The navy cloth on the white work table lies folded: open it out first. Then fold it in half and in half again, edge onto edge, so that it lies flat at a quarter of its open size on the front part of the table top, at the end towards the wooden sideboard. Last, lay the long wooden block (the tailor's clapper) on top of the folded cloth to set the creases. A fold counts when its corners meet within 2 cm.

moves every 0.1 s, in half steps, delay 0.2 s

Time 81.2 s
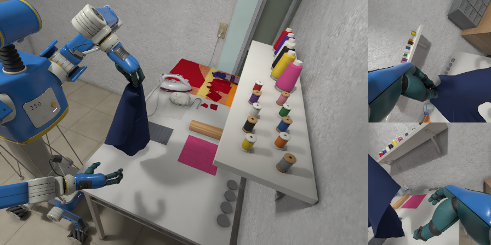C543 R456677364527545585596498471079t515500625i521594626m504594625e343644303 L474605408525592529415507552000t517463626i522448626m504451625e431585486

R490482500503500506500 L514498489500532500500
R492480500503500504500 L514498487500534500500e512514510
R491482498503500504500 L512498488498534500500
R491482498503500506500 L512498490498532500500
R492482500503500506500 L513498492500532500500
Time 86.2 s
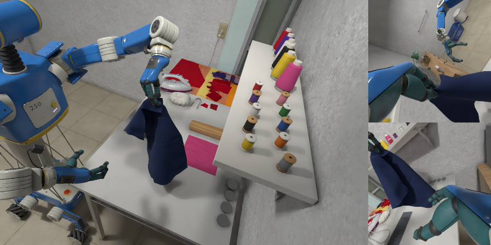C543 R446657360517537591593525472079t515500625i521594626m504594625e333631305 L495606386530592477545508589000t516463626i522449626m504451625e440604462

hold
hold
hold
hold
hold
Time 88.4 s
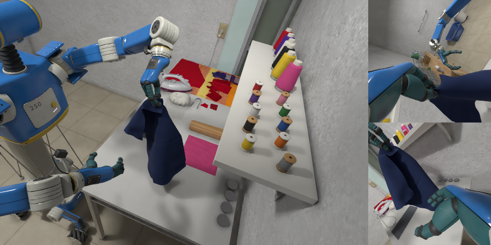C543 R460653359491541591597522500067t515505625i521588626m504587626e359644305 L495606386530592477545508589000t516463626i522449626m504451625e441604462

R555486532495466495500t500502500i500499500m500499500
R554490541495466495500
R552490547493466495500
R548490548493468495500
R541490545495472495500
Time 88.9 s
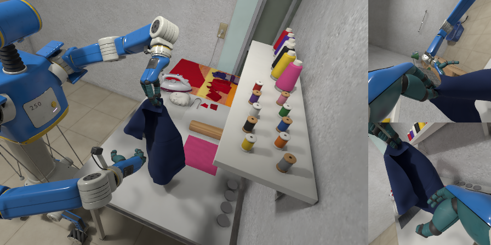C543 R475650366464546581593519530061t515509624i521585625m504585626e390646318 L495606386531592477545508589000t516463626i522449626m504451625e441604463

R534490538497476494500
R527492534497480496500
R514494522498488498500
R502494512498496498500
L494498503
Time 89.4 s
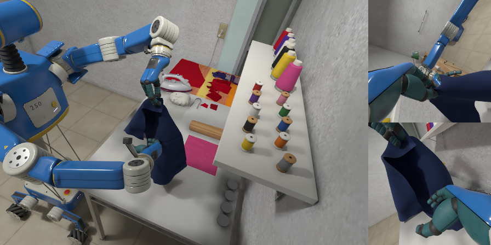C543 R486648376447551568583517553061t515509624i521585625m504585626e412638343 L495606386530592477545508589000t516463626i522449626m504451625e441603463

hold
hold
hold
R494498501
R492498501
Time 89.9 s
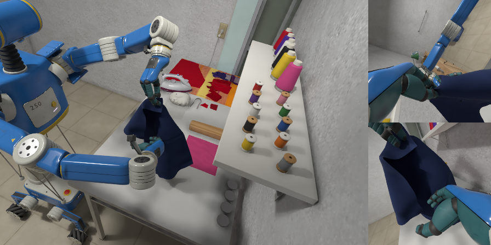C543 R487648377446552566582517554061t515509624i521585625m504585626e414636347 L495606386531592477545508589000t516463626i522449626m504451625e441604463

hold
R494498503
hold
hold
hold
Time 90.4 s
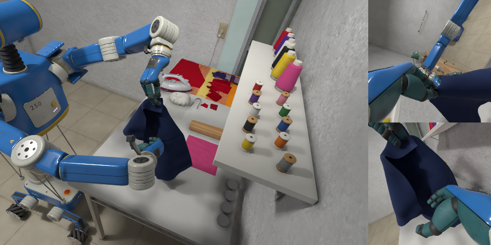C543 R486648376446552566582517554061t515509624i521585625m504585626e414637346 L495606386530592477545508589000t516463626i522449626m504451625e441604463

hold
hold
hold
hold
hold
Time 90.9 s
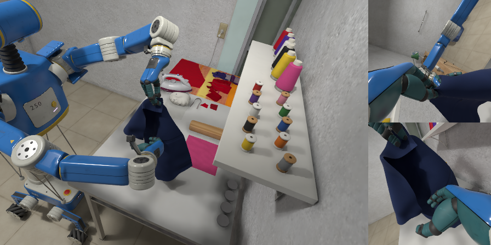C543 R486648376446552566582517554061t515509624i521585625m504585626e414637346 L495606386530592477545508589000t516463626i522449626m504451625e441604463

hold
hold
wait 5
R499500518499492496500
R500504533501486494500
R493504540501484494500
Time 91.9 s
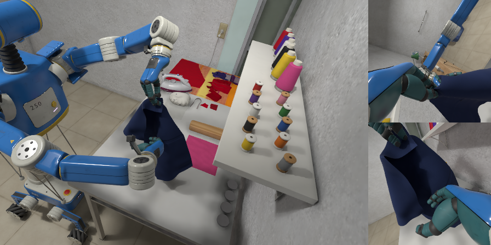C543 R487648376446552566582517554061t515509624i521585625m504585626e414637346 L495606386530592477545508589000t516463626i522449626m504451625e441604463

R487504537499486494500
R480504534499488494500
R475504529501492496500
R475504529503492495500
R477504529501492496500
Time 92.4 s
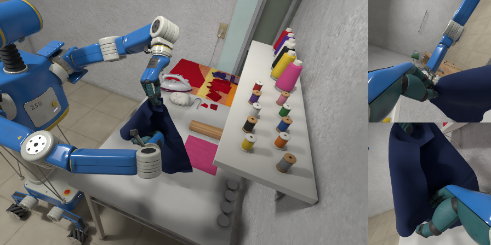C543 R485650386440555559575513565061t515509624i521585625m504585626e417637351 L495606387530592477545508589000t516463626i522449626m504451625e441604463

R485500519
R494498509
hold
hold
hold
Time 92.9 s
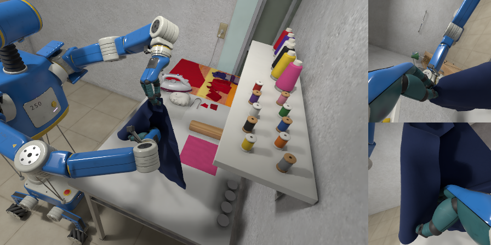C543 R482651390439556557573510568061t515509624i521585625m504585626e414642345 L495606387530592477545508589000t516463626i522449626m504451625e441604463

hold
hold
hold
hold
hold
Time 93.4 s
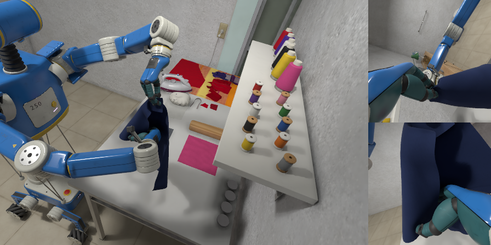C543 R482651390439556557573510568061t515509624i521585625m504585626e414642346 L495606386530592477545508589000t516463626i522449626m504451625e441604463

hold
hold
hold
hold
hold
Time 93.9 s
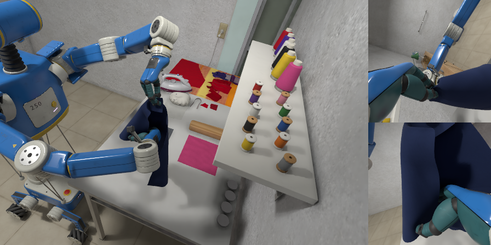C543 R482651390439556557573510568061t515509624i521585625m504585626e414642346 L495606386530592477545508589000t516463626i522449626m504451625e441604463

R507488493
R514482485
R508486490
R500494498500498500500
hold
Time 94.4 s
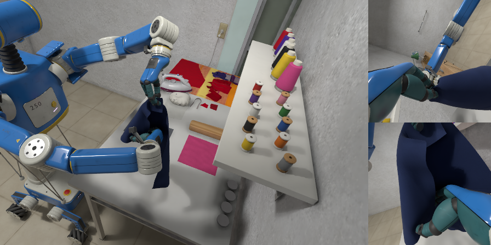C543 R484649388439555557573510568061t515509624i521585625m504585626e416639350 L495606386530592477545508589000t516463626i522449626m504451625e441604463

hold
hold
R494496503
hold
Rt500504500i500495500m500495500
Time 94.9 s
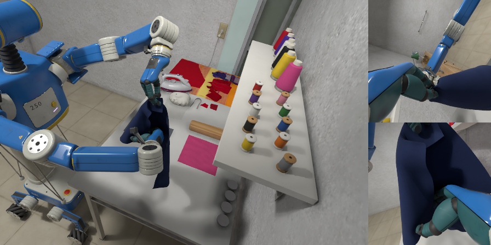C543 R484649387439555556572510568061t515509624i521585625m504585626e417637353 L495606386530592477545508589000t516463626i522449626m504451625e441604463

hold
Rt500504500i500495500m500495500
Rt500504500i500495500m500494500
Rt500504500i500495500m500494500
Rt500504500i500495500m500494500
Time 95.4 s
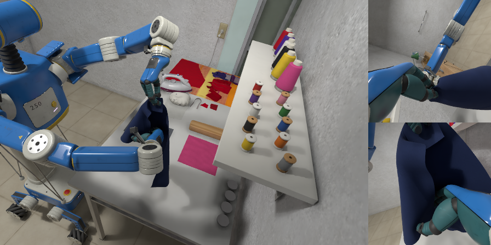C543 R484649387439555556572510568053t515512624i521580625m504580626e417637353 L495606386530592477545508589000t516463626i522449626m504451625e441604463

Rt500504500i500495500m500494500
Rt500504500i500495500m500494500
Rt500504500i500495500m500494500
Rt500504500i500495500m500494500
Rt500505500i500495500m500494500
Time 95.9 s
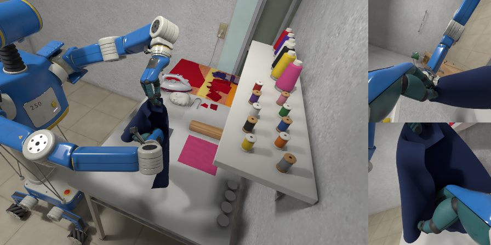C543 R484649387439555556572510568038t515518624i521572625m504571626e417637353 L495606386530592477545508589000t516463626i522449626m504451625e441604463

Rt500505500i500495500m500494500
Rt500505500i500495500m500494500
Rt500505500i500495500m500494500
Rt500505500i500495500m500494500
Rt500505500i500495500m500494500
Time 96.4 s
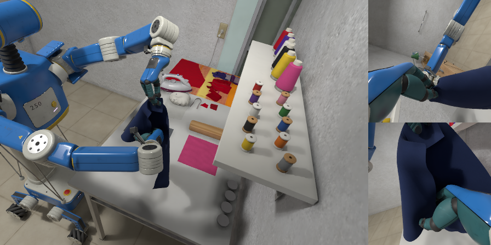C543 R484649387439555556572510568025t515524625i521566625m504562626e417637353 L495606386530592477545508589000t516463626i522449626m504451625e441604463

Rt500506500i500494500m500494500
Rt500505500i500494500m500494500
Rt500506500i500494500m500494500
Rt500506500i500494500m500494499
Rt500506500i500494500m500495499
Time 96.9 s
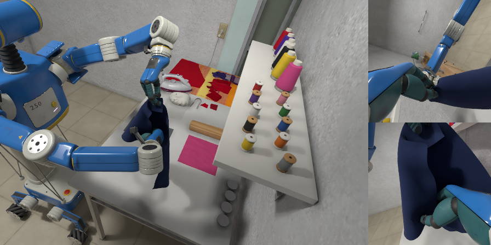C543 R484649387439555556572510568008t516532625i521557626m504553626e417637353 L495606386530592477545508589000t516463626i522449626m504451625e441604463

Rt500506500i500494499
Rt500506500i500493499m500498500
Rt500508499
Rt500508497i500494498m500496498
Rt501515495i499490497m500493497
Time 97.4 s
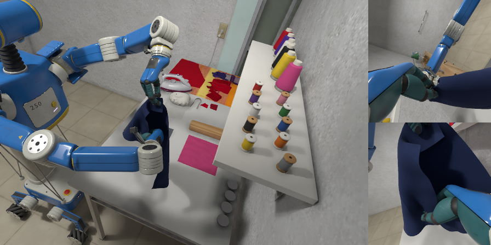C543 R484649387439555556572510568000t515536626i521552626m504549627e417637353 L495606386530592477545508589000t516463626i522449626m504451625e441604463

Rt501521493i498487495m501491496
Rt501522492m501492496
hold
hold
hold
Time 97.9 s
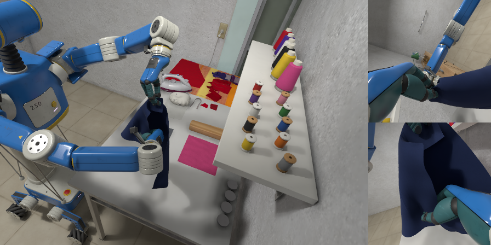C543 R484649387439555556572510568000t515536626i520550626m504548627e417637353 L495606386530592477545508589000t516463626i522449626m504451625e441604463

hold
hold
hold
hold
hold
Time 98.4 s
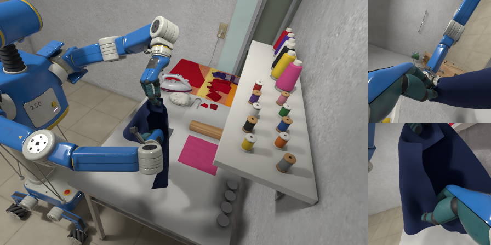C543 R484649387439555556572510568000t515536626i520550625m504548626e417637353 L495606386530592477545508589000t516463626i522449626m504451625e441604463

hold
hold
hold
hold
hold
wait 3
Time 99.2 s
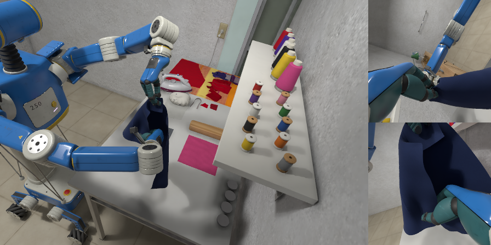C543 R484649387439555556572510568000t515536626i520550625m504548626e417637353 L495606386530592477545508589000t516463626i522449626m504451625e441604463

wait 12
R489492494488508492500 L497510517501488508500
R481486487479516486500e455498413 L500520533501474516500
R477486484474518482500e452490417 L499524539499470518500
R477486488474518482500e455486435 L497524537500470520500
R480484490474518480500 L497524539500470520500
R482486489474518480500 L500524541500470520500
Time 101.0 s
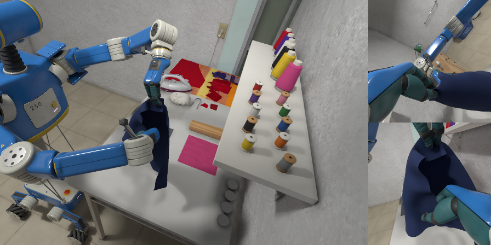C543 R482647384451569552580512559000t515536626i520550625m504548626e409637339 L495610392524596482527511596000t516463626i522449626m504451625e446607474

R481486487474518482500 L501524540500470520500e508512551
R481486487474520482500 L501526538500470520500e505508548
R481484487474518482500 L501526538500470520500
R481482487474518482500 L501524538500470520500
R481484487474518482500 L501524536502470520500
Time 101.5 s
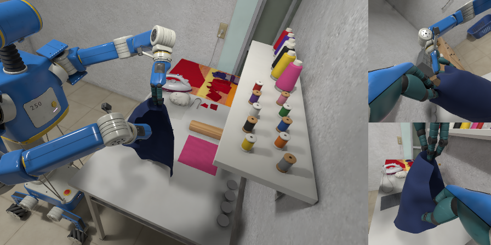C543 R478645380472587540591511541000t515536626i520550625m504548626e397631326 L495618403509599488497513599000t516463626i522449626m504451625e449611489

R481488487474518482500 L498526533502472520500
R482488491474516482500 L495532527500472520500
R485490495474518482500 L495538525499470518500
R488490500475518486500 L494540523495470517500
R489492504474516493500 L492546522487472519500
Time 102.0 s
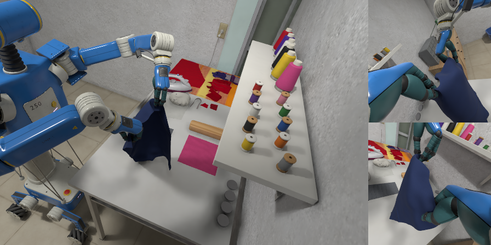C543 R474643377490597522597504525000t515536626i520550625m504548626e388623320 L495625411495599489470509595000t516463626i522449626m504451625e449614501

R490494512473516497500e508466519 L487552519483474517500e493528558
R491494518473516499500 L484558513483474515500
R492494520473516499500 L479560510481474516500
R493494518475518499500 L477560506481474516500
R493494518475518499500 L476564502481474516500
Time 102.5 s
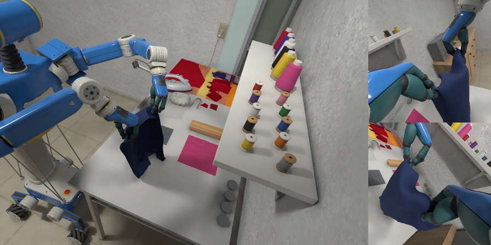C543 R472641378499600497600501508000t516536626i520550625m504547626e387615323 L492641415483595474443512581000t516463626i522449626m504451625e448621515

R491496518473516499500 L476564500483474515500
R493496520473516499500 L474562503483474515500e483514538
R493496520475516499500 L476562504481472516500
R493496520475516499500 L479564506481472516500
R493498518473516499500 L479568506481472518500
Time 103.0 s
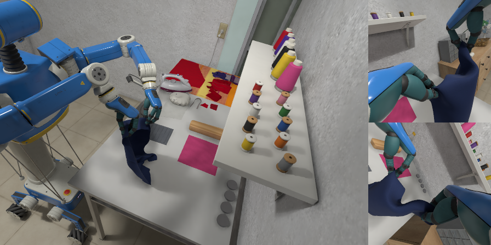C543 R471641382497596473600500491000t516536626i520550625m504547626e394608332 L486658415478586453423514562000t517463626i522449626m504451625e444627528

R493498518473518499500 L478568502483474515500
R491498518475518499500e522478553 L476570500483474515500
R491498518475516499500e517470558 L476566500481474516500
R493498518477514498500e513468557 L478556502483474515500
R496496511486510499500e507480537 L484532503490484510500
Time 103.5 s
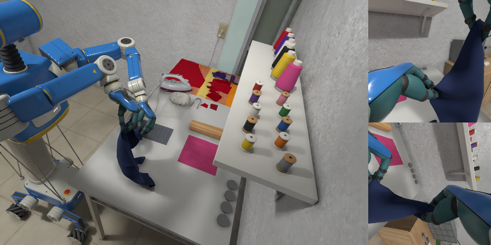C543 R470641386492587452597496476000t516536626i520550625m504547626e400602345 L480677416480573434408510538000t517463626i522449626m504451625e441634535

hold
hold
L499496494500500498500
hold
hold
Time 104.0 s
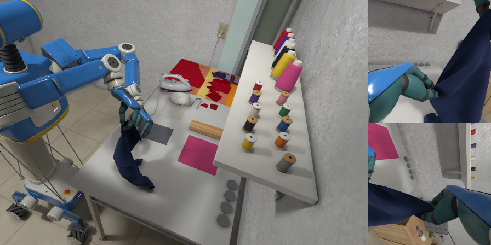C543 R469640388489583445595493471000t516536626i520550625m504547626e402598353 L478683416483567428404506529000t517463626i522449626m504451625e440643537

hold
hold
R497498496
L497498496
hold
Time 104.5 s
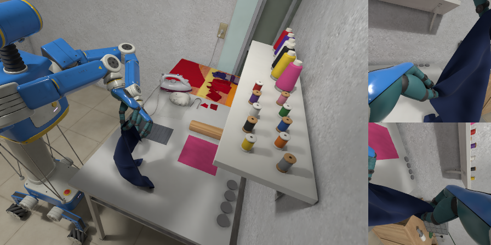C543 R469640388489583445595493471000t516536626i520550625m504547626e402598353 L478683416483567428404507529000t517463626i522449626m504451625e440644537

hold
R498496498 L498496498
hold
hold
hold
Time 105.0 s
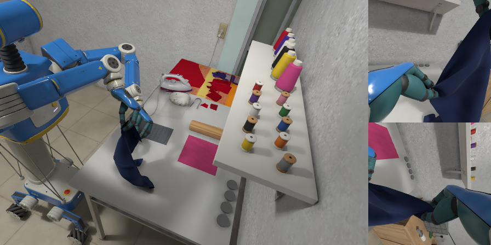C543 R469640388489583445595493471000t516536626i520550625m504547626e402598353 L478683415483567428404507529000t517463626i522449626m504451625e440644537

hold
Lm500505497
Lt499490496i499502499m500494500
Lt498516501i500477503m500478503
Lt499536499i500462501m500461501
Lt499541499i500459499m500461500
Lt500529498i500472497
Lm500487498
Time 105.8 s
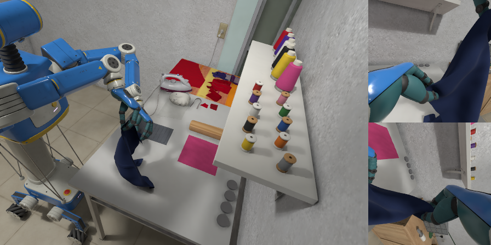C543 R469640388489583445595493471000t516536626i520550625m504547626e402598353 L478683415483567428404507529028t515474627i522432628m504432628e440644537

Lt500504499
hold
hold
hold
hold
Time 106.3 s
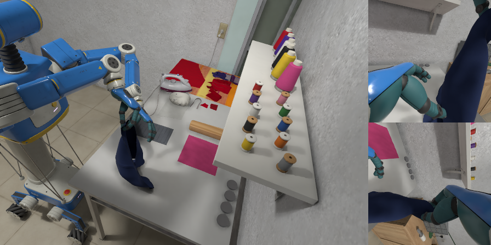C543 R469640388489583445595493471000t516536626i520550625m504547626e402598353 L478683415483567428404507529084t515503624i522404625m504404625e440644537

hold
hold
hold
hold
hold
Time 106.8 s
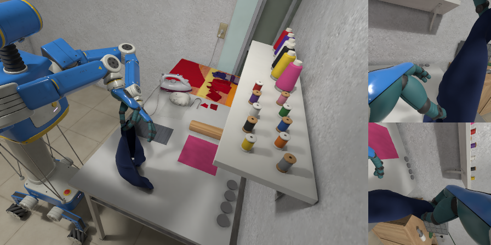C543 R469640388489583445595493471000t516536626i520550625m504547626e402598353 L478683415483567428404507529084t515503624i522404625m504404625e440644537

hold
hold
hold
hold
hold
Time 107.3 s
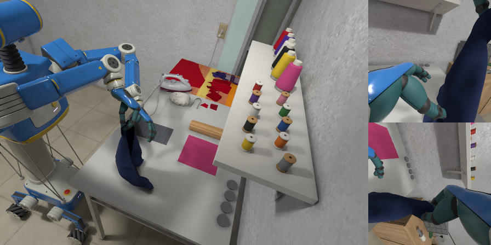C543 R469640388489583445595493471000t516536626i520550625m504547626e402598353 L478683415483567428404507529084t515503624i522404625m504404625e440644537

hold
hold
hold
hold
hold
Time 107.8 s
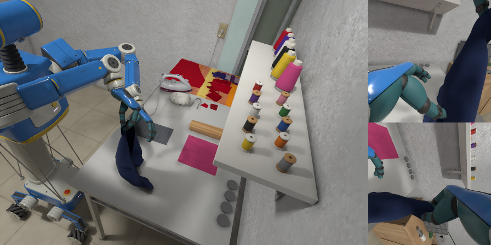C543 R469640388489583445595493471000t516536626i520550625m504547626e402598353 L478683415483567428404507529084t515503624i522404625m504404625e440644537

R500462498502488500500 L505482517499508504500t500494500i500505500m500505500
R503430495502478500500 L513468536498514509500t500497500i500501500m500501500
R501422494504476499500 L514458540498516509500t500493501i499503500m500502500
R499432494504476499500 L511462537497514507500t500495500i500504500m500505500e481470518
R503438493504476499500 L510464531495514507500t500495500
R507444495502474500500 L507470527498514509500i500505500
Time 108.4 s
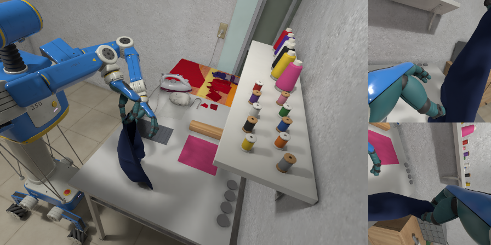C543 R470629387496584445598493483000t516536626i520550625m504547626e398595350 L480678421474565429407503537078t515499624i521406625m504406625e437634540

R506454497502470500500 L508472521497514507500t500497500i500505500m500505500
R499464496502468500500e477498474 L507474513499512504500t500497500i500502500m500502500
R495476495502466500500 L503476506500510502500t500490500i500506500m500504500
R495484495502466500500 L502478500500510502500t500497500i500502500m500501500
R497490494502468502500 L503482495500510502500t500492500i500507500m500504500
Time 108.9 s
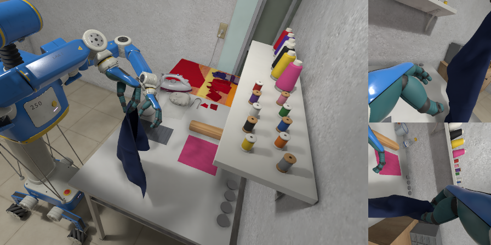C543 R473616387510585448599493509000t516536626i520550625m504547626e392593344 L483670429462561431412498547064t515492624i521413625m504413625e434637543

R499492494502468502500 L503484495500510502500t500504500i500499500m501500500
R499492494502466502500 L504484497498508502500i500498500
R499488494502466502500i500487495 L504484499498508502500m500499500
R499488494502468502500 L502482498500508502500t500503500
R499490494504468501500 L502480498500510502500
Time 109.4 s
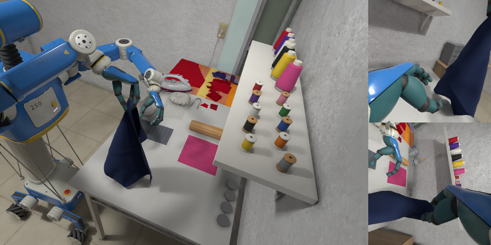C543 R473614386523586454593494536000t516536626i520550625m504547626e388597336 L484666429455561434416497554056t515487625i521417626m504416625e437639541

R499490494504466499500 L504478497500510502500
R499490494502466500500 L504482497501508504500
R499490494502466502500e495516487 L502480498500508502500
R499490494502468502500 L502480500500508502500
R497490494502468502500 L504480499498510502500
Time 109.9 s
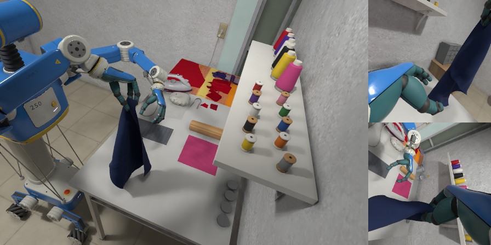C543 R474612385537587467575494566000t516535626i520549625m504547626e386602330 L485662428448559438421495562061t515491625i521415625m504415625e439640538

R499488494502466502500 L504482497498510502500e511496484
R501490496502466502500 L504482497500508502500e513492481
R499490496502466500500 L502480498500508502500
R495492497500476500500 L500484500500506502500
R496494499500490500500
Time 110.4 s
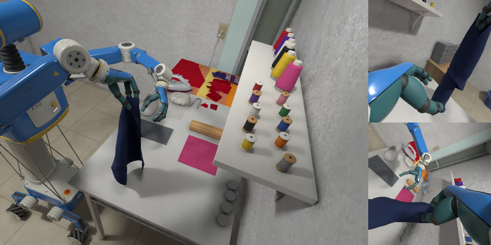C543 R475609384543588481552493585000t515535626i520549625m504547626e387607327 L487657428442558443427493568062t515491625i521415625m504415625e442640534

hold
hold
R496498501500500500500
hold
R498498498
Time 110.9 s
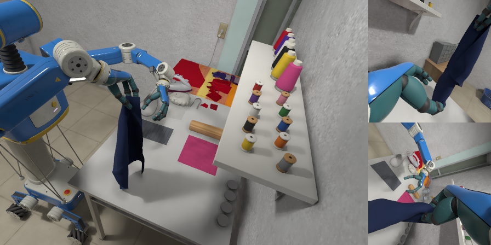C543 R475609384545588486542493591000t515535626i520549625m504547626e388609327 L487655428440557445429492570062t515491625i521415625m504415625e443640533

L498496498
hold
hold
hold
hold
